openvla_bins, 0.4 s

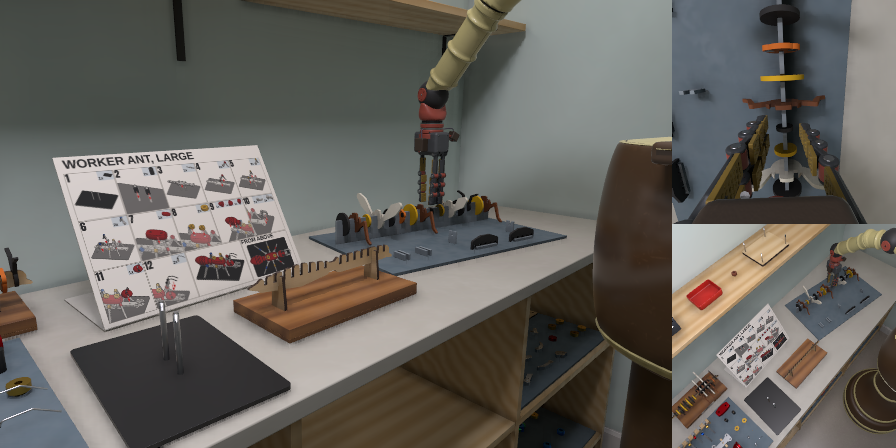R 264 -80 1378, 0 97 22, -53 -19 83, 40. Base. Camera 338, 0 -97 -23

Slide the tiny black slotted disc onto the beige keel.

129 134 130 128 128 127 66 128 128 128
